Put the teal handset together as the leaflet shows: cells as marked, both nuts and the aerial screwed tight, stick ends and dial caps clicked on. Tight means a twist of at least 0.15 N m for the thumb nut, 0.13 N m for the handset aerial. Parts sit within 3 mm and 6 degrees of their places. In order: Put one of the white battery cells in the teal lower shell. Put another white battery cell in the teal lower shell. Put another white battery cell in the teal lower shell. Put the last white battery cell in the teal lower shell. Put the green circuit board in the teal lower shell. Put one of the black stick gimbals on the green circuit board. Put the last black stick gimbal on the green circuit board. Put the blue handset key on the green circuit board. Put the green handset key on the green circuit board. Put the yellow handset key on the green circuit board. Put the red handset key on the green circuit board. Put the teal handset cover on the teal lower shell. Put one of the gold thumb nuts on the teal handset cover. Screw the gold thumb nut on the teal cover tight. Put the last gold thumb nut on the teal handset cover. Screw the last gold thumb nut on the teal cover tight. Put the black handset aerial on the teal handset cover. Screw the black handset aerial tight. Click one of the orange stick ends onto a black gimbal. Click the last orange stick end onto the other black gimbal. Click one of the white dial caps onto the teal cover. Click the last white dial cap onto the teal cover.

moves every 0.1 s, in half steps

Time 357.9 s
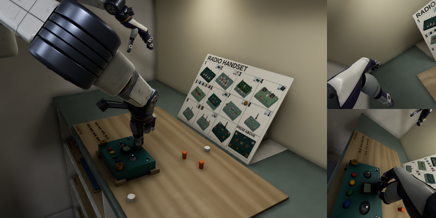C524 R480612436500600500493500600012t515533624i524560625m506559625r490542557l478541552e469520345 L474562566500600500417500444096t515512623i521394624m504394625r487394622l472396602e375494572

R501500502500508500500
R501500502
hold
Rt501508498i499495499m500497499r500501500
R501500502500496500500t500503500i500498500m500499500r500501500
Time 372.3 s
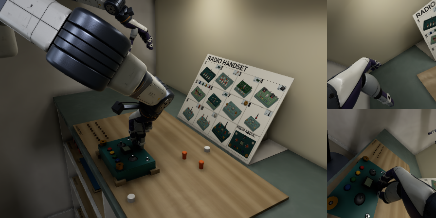C524 R480612436500600499463501593012t514533624i524560625m506559625r490541558l478541553e472522350 L474562566500600500417500444096t515512623i521394624m504394625r487394622l472396602e375494572

R498500499501580498500r500501498l500501498
R498498501502556499500
R498500501502528499500
R498500501r499502499
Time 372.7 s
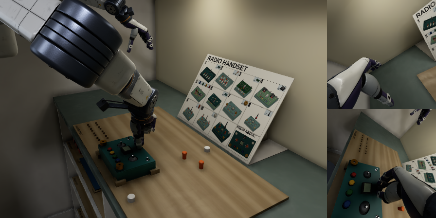C524 R480612436500600499495501600012t514533624i524560625m506559626r490542556l478541551e470519346 L475562566500600500417500444096t515512623i521394624m504394625r487394622l472396602e375494572

hold
hold
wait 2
R499500502501496502500t501506498i499497499m500497498
R499500502502492501500t501500500i500499500m500499500
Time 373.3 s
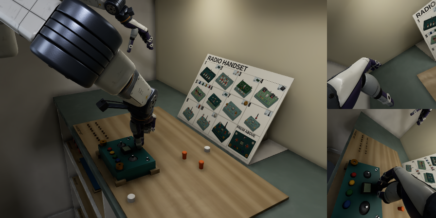C524 R480612436500600500494500600012t514533624i524560625m506559625r490543556l478542551e470519346 L475562566500600500417500444096t515512623i521394624m504394625r487394622l472396602e375494572

R499500502502484501500t500498500i500502500m500502500
R498500501500474500500t500497500i500505500m500505500
R500500500498454499500t500497500i500505500m500505500
R500500500498430499500i500503500
